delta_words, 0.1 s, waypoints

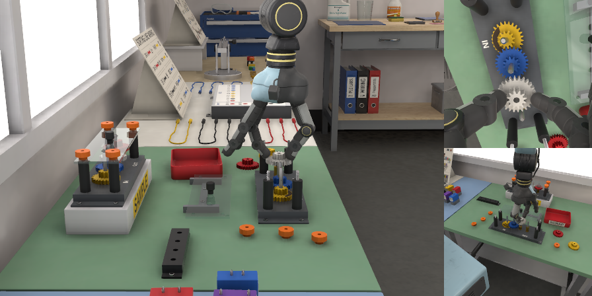R 115 361 1278, -2 100 0, -96 -2 28, 31, tips 0 -27 176, 30 102 174, 0 27 178, -30 98 175. Base. Camera 462, 0 27 96, 100 1 0

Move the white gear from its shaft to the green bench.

R up 32 near 10 tipaway 0 close 14t500509497i500506496m500485495r500497502 B500500500
